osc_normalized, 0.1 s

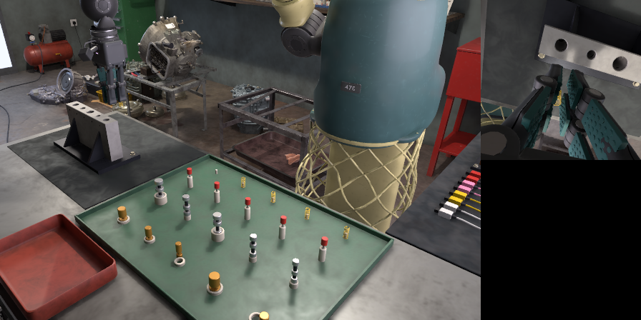R 671 -487 176, 0 1 -100, -16 -99 -1, 10. Camera 1323 344 522, -74 -48 -48, -55 84 0

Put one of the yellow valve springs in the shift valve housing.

[0.024, -0.140, -0.005, 0.000, 0.000, 0.000, 0.87]
